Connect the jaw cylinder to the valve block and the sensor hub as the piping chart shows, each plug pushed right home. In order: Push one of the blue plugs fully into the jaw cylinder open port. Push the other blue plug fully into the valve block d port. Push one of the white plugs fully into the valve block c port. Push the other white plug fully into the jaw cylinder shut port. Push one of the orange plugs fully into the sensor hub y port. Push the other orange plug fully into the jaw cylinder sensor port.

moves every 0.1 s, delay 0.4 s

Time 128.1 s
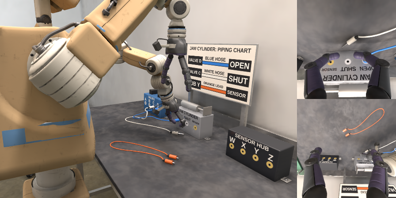C514 R520538433501600501452500588126t500426646i500574647e501469381 L533596487536591520453500588034t500525630i500475631e462513496

L500504502
L499504501
L499503501
L499504501
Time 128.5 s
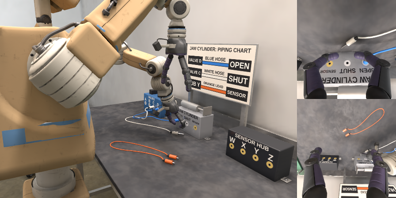C514 R520538433501600501452500588126t500426646i500574647e501469381 L533598488536591520453500588036t500526630i500474631e462514496

L499504501
L499504501
L499504501
L499504501
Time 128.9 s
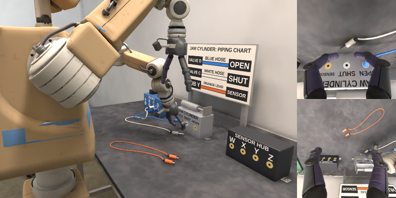C514 R520538433501600501452500588126t500426646i500574647e501469381 L533600489536591520453500588036t500526630i500474631e462515496

L499504501
L499504501
L499505500
L499505500
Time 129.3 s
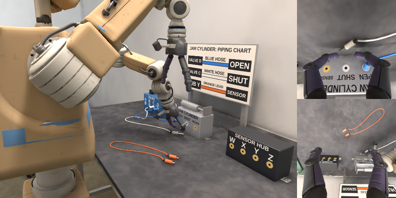C514 R520538433501600501452500588126t500426646i500574647e501469381 L533603489536591520453500588036t500526630i500474631e462517496

L499505499
L499504499
L498504499
L498503500
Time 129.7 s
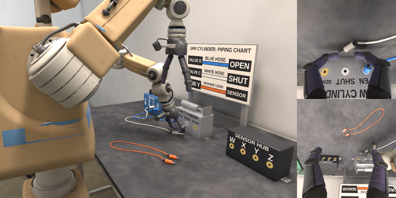C514 R520538433501600501452500588126t500426646i500574647e501469381 L533605490536591520453500588036t500526630i500474631e462519496

L498502500
L499501500
hold
L499500499
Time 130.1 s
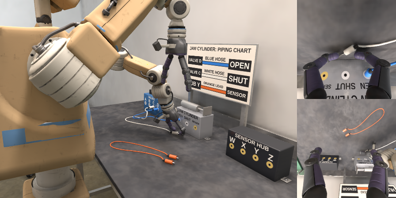C514 R520538433501600501452500588126t500426646i500574647e501469381 L533608490536591520453500588036t500526630i500474631e462520495

hold
hold
L498499500
hold
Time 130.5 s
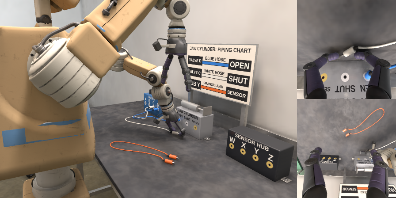C514 R520538433501600501452500588126t500426646i500574647e501469381 L533608490536591520453500588036t500526630i500474631e462521495

L499500500
hold
hold
L499499499
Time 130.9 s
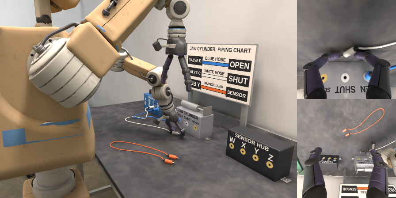C514 R520538433501600501452500588126t500426646i500574647e501469381 L533609490536591520453500588036t500526630i500474631e462521495

hold
L499500499
hold
L499498499
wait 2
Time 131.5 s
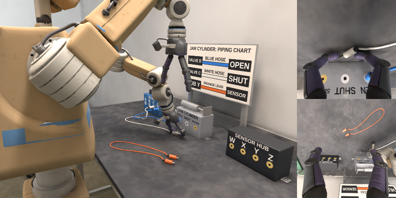C514 R520538433501600501452500588126t500426646i500574647e501469381 L534609490536591520453500588036t500526630i500474630e462522495

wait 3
Lt500498500i500501500
Lt500493500i500505500
Lt500494500
Li500505500
Li500505500
Lt500499500i500505500
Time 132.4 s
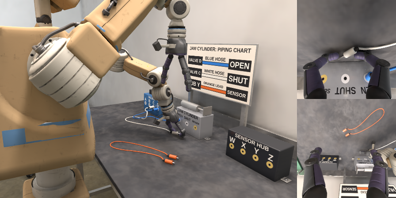C514 R520538433501600501452500588126t500426646i500574647e501469381 L534609490536591520453500588034t500525630i500474630e462522495

Lt500498500i500505500
Lt500497500i500505500
Lt500496500i500505500
Lt500496500i500505500
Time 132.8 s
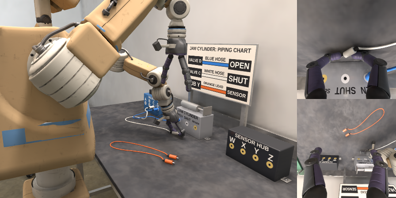C514 R520538433501600501452500588126t500426646i500574647e501469381 L534609490536591520453500588023t500520630i500481630e462522495

Lt500500499i500501499
Lt500500498i500502498
Lt500498499i500504498
hold
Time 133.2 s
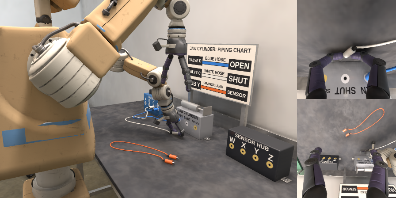C514 R520538433501600501452500588126t500426646i500574647e501469381 L534609490536591520453500588015t500517631i500485631e462522495

hold
Lt500498499
hold
hold
